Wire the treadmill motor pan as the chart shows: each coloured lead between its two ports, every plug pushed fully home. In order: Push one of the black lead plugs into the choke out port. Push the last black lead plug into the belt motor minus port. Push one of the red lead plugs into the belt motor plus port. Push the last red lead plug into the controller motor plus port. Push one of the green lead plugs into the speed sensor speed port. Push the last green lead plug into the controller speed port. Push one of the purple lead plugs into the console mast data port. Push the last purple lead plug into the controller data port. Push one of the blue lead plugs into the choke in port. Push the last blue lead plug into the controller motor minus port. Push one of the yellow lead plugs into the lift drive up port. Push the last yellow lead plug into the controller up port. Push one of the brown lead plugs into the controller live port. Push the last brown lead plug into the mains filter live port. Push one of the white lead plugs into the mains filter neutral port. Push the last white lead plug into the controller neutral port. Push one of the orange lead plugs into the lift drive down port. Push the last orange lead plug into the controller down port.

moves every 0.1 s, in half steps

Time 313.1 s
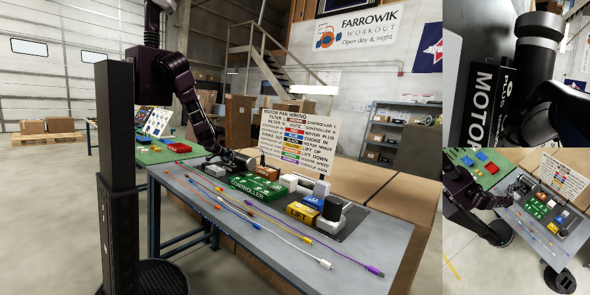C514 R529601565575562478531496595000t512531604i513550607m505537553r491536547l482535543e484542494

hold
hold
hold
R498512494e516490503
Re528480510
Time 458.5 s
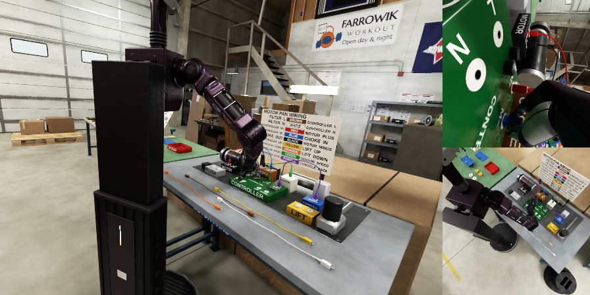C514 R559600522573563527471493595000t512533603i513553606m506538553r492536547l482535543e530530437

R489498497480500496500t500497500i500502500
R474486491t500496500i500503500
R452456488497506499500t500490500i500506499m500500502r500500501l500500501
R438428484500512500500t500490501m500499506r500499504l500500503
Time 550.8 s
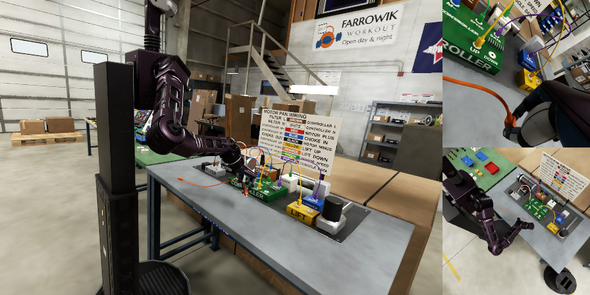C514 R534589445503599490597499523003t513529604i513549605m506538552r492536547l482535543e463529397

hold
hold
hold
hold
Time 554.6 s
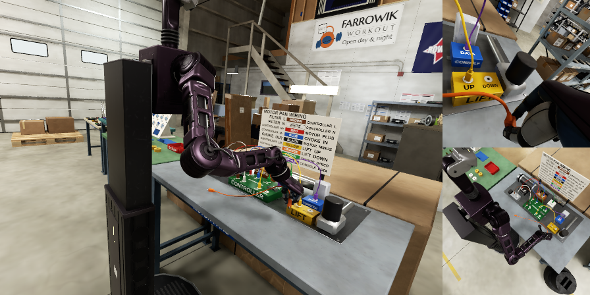C514 R571587425504598518599499484003t513529604i513549605m506538552r492536547l482535543e490538381

R531496513522532495500
R532498515521532493500
R532498515520532492500
R533498517520532492500
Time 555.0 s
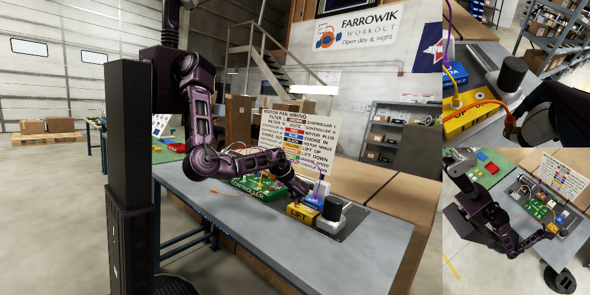C514 R578586428514594531593499462003t513529604i513549605m506538552r492536547l482535543e490545390

R532498515520532492500
R531498518520532490500
R527498521519532488500e496528556
R526496523519532486500
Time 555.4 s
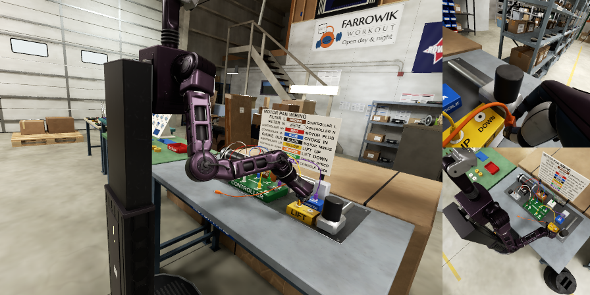C514 R585586431528587540582500442003t513529604i513549605m506538552r492536547l482535543e490552401

R526498521516534484500
R528500523516534484500
R532502528514530485500e510516564
R538506534513524488500e524508549
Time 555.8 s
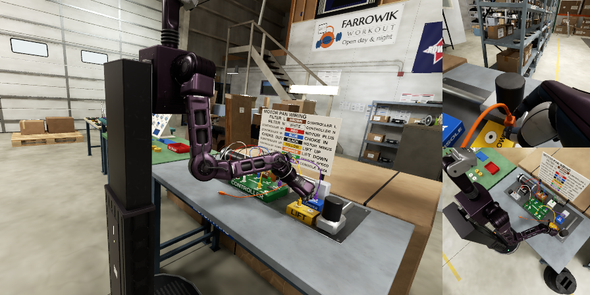C514 R592586436546579541567499426003t513529604i513549605m506538552r492536547l482535543e490556415

R540520536508516491500e534504542
R538532534
R524536524
R508532512e514496506
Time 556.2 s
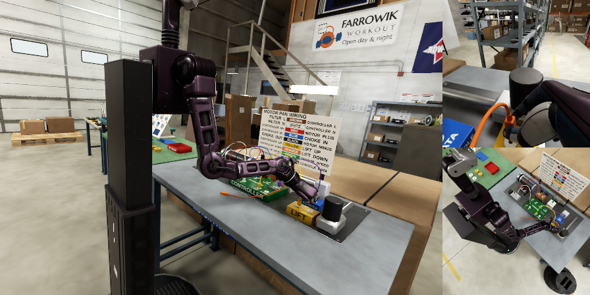C514 R598592442550577540564500423003t513529604i513549605m506538552r492536547l482535543e496557423

R499518503
R497506497
hold
hold
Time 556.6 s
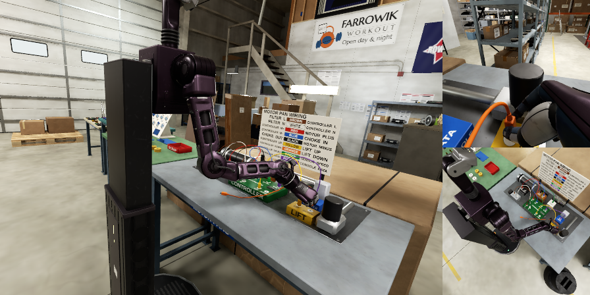C514 R598594441550577540564499423003t513529604i513549605m506538552r492536547l482535543e496556422

hold
hold
hold
R496498501
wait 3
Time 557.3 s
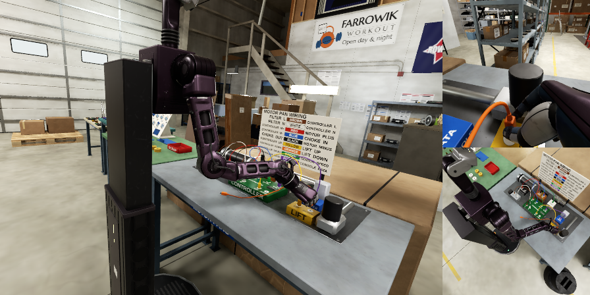C514 R598594441550577540564499423003t513529604i513549605m506538552r492536547l482535543e496556422

R501502502497500497500
R501506504492500494500e503500497
R502510506492500494500
R502510506492500494500e506500498
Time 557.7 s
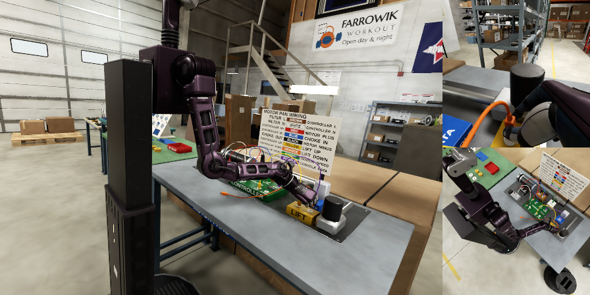C514 R599595442552577537563494423003t513529604i513549605m506538552r492536547l482535543e496556422

R502510506494500495500e504498501
R501510504
R499512503
R498512501
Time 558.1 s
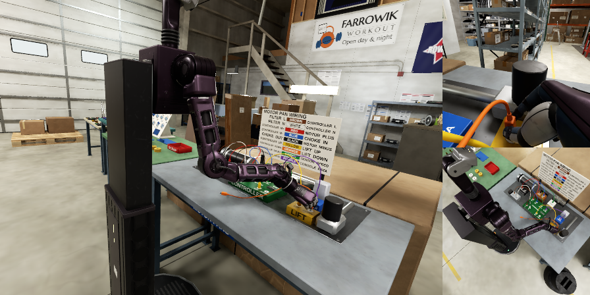C514 R599598442553577535563491423003t513529604i513549605m506538552r492536547l482535543e497556423

R498510501
R498510501
hold
hold
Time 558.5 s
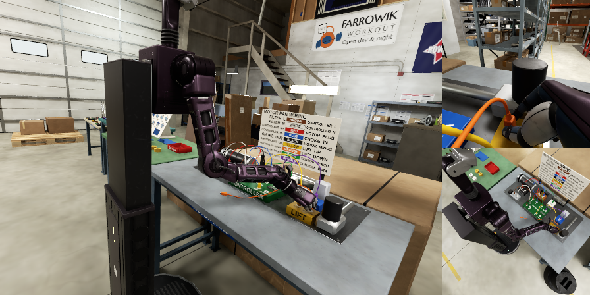C514 R599599442554577535563491423003t514529604i513549605m506538552r492536547l482535543e497556423

hold
R498508501t501519492i504481491
R497510499t501522491i504478490
R496514499t501523490i505477489
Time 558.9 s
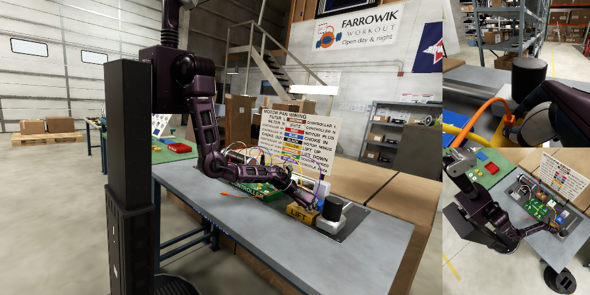C514 R599599442554577536563491423002t514529604i513549605m506538552r492536547l482535543e497556423

R496516499
R497518499
R498518501
R499520503
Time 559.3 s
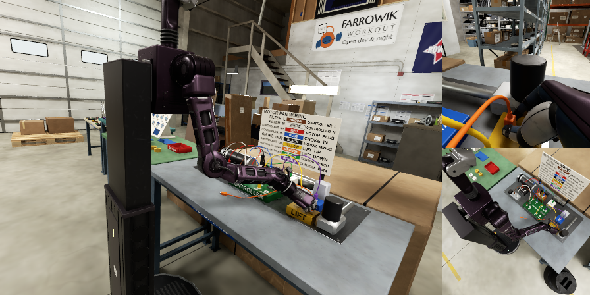C514 R599601442554576536563491423002t515530604i513549605m506538552r492536547l482535543e497556423

R499518503
R497516503
Rt498522491
hold
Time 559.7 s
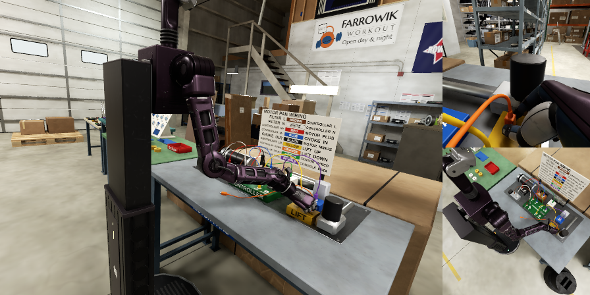C514 R598601442554576536563491423001t515530604i513549605m506538552r492536547l482535543e497556424

hold
hold
hold
hold
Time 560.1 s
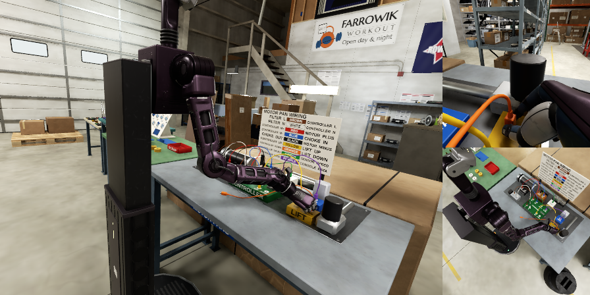C514 R598601442554576536563491423001t515530604i513549605m506538552r492536547l482535543e497556424

hold
hold
hold
Rt497521491
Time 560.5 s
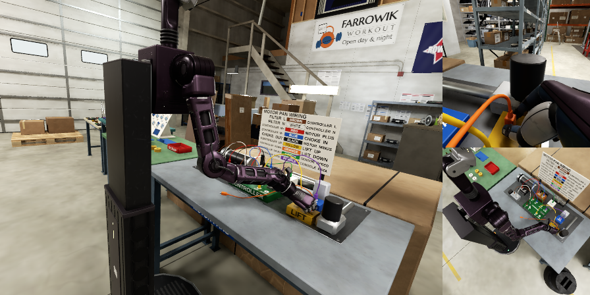C514 R598601442554576536563491423001t515530604i513549605m506538552r492536547l482535543e497556424

hold
hold
hold
hold
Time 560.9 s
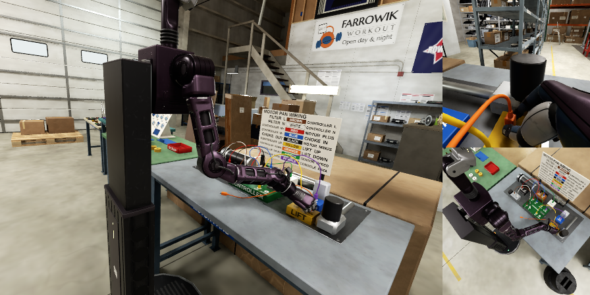C514 R598601442554576536563491423001t515530604i513549605m506538552r492536547l482535543e497556424

hold
hold
Rt496521491i505476488
Rt497519492i504478490
R499512503504500507500t498509497i502490496
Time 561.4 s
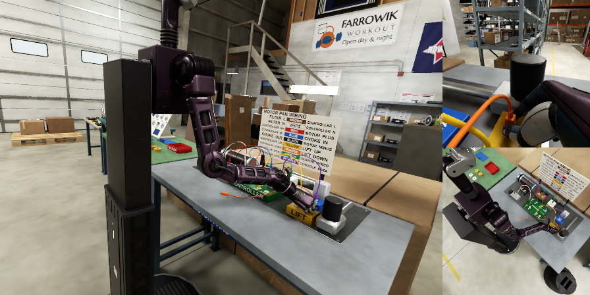C514 R599601442554576536563491423001t515530604i513549605m506538552r492536547l482535543e497556424

R499510503510500512500t500499500i500501500
R491500497510500512500t500497500i499502500
R479486488t500495500i499504500
R462466478503496501500t499491500i499507499m500500502r500499502l500499502
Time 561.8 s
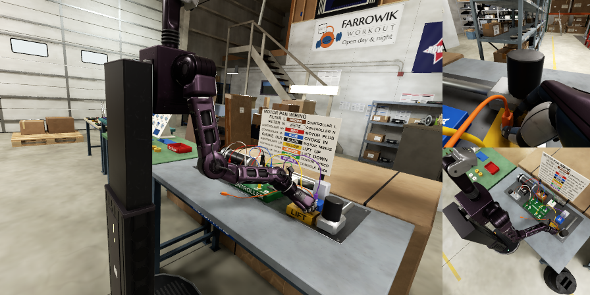C514 R597601441550577540563499423006t515527604i513553606m506538552r492536547l482535543e496556420

R444454474500492500500t498493500i499507499m500498504r500499503l500499504
R440458475500480500500i500505500m500499507e455484418
R448466483500468500500m499500505r500499505e469472401
R455474489500460500500i500500501m499500505l501499503e484460394
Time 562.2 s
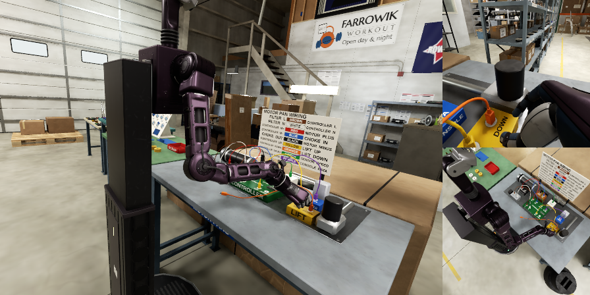C514 R586592436544577546573499431015t513521604i513559605m506537558r492534551l482534547e487554405

R456478495500458500500m500500504r500499504
R454480500500458500500i500499500m500499503
R453480502502458499500r500500502l500500501
R449484505502458499500l500500501
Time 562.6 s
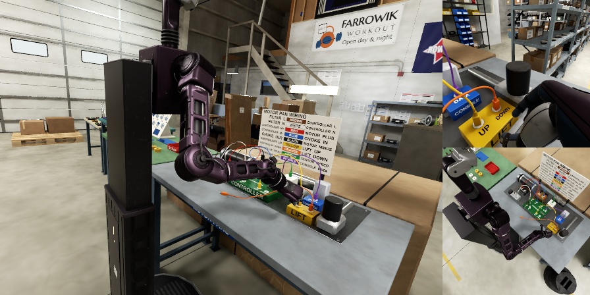C514 R576588435530577556589499455015t513520604i513559605m505536562r492533555l482533549e485544387

R450488509500458500500
R453492517500458500500
R457492522501458502500
R458496528501458502500
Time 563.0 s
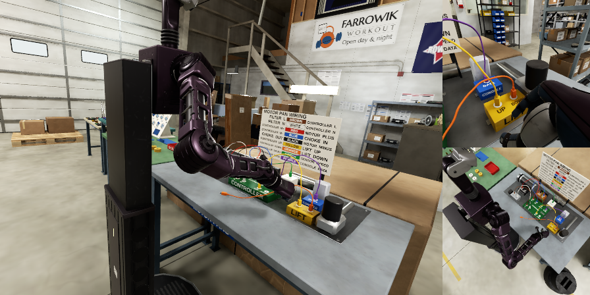C514 R566586438512577563598499482015t513520604i513558605m505536562r492534556l482533550e489532374

R460498531500458500500
R463500537500458500500
R464502540500458500500
R464504540500458500500
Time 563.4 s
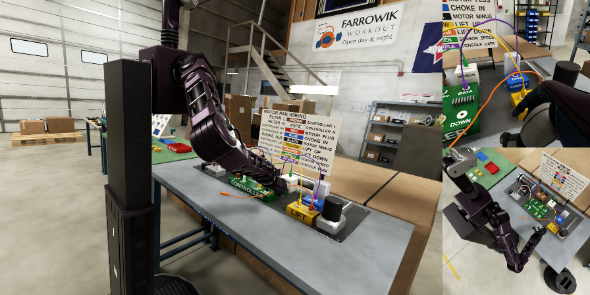C514 R558586445494577563599499511015t513520604i513558605m505536562r492534556l482533550e499522369

R468506539500458500500
R471506542501458502500
R473508542501458502500
R471508542500458500500
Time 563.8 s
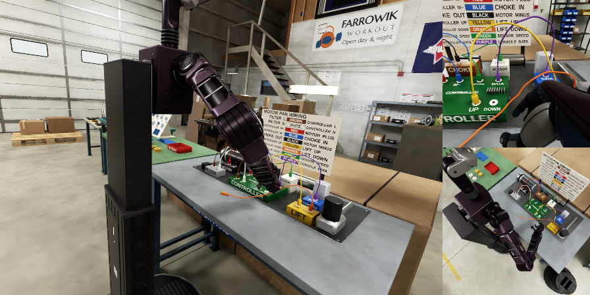C514 R551588453475577559592499539015t513520604i513558605m505536562r492534556l482533550e514515372

R469508543500458500500
R469508543500460500500
R471506542498460501500
R471504542498458501500
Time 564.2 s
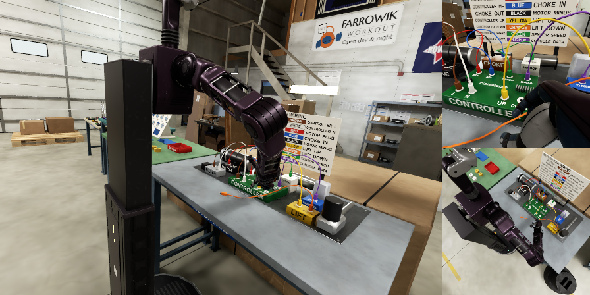C514 R544589461460577550577499564015t513520604i513558605m505536562r492534556l482533550e529510380

R471504542500458500500
R468506544500458500500
R464508547500458500500
R462508547500458500500
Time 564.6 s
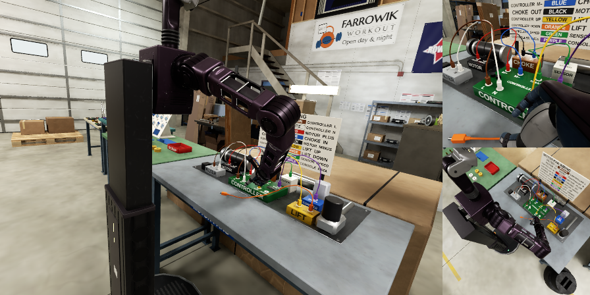C514 R538591470447577536556499583015t513520604i513558605m505536562r492534556l482533550e539509392

R466508546497460499500
R477504532497470499500
hold
R495500504500496500500
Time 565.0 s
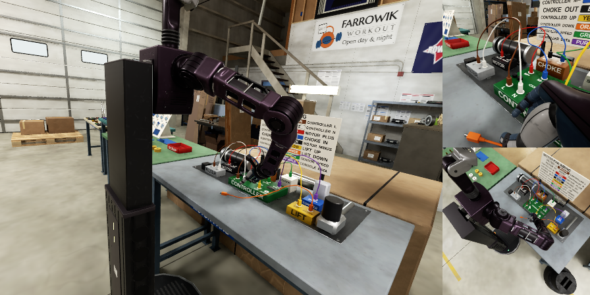C514 R533592476441577524538500593015t513520604i513558605m505536562r492534556l482533550e545509401

hold
hold
R474518510500496500500
R450540522501492502500
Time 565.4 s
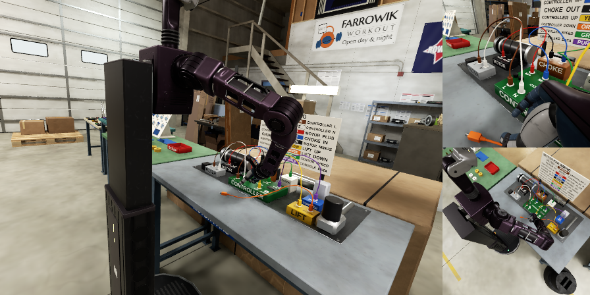C514 R532593476441577524536499593015t513520604i513558605m505536562r492534556l482533550e545510402

R432558530501488502500
R430564532500488500500
R441560525500490500500
R457552516500494500500
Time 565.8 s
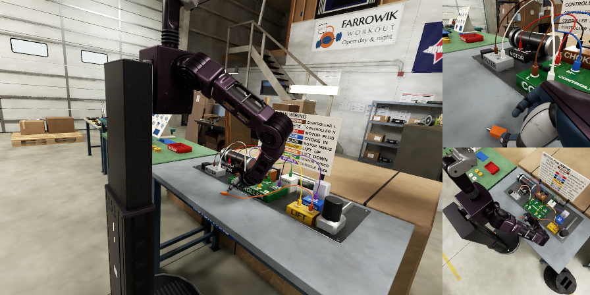C514 R519605482438576519529499596015t513520604i513558605m505536562r492534556l482533550e542522409

R475540508
R485530505
hold
R497504503
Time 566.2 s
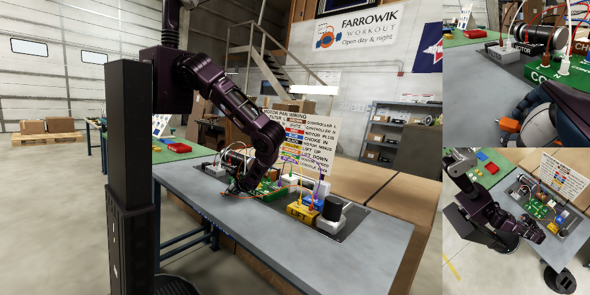C514 R515611483438576519528499596015t513520604i513558605m505536562r492534556l482533550e539527412

hold
R498500501
hold
Rt500504500i500495500
R498502501
hold
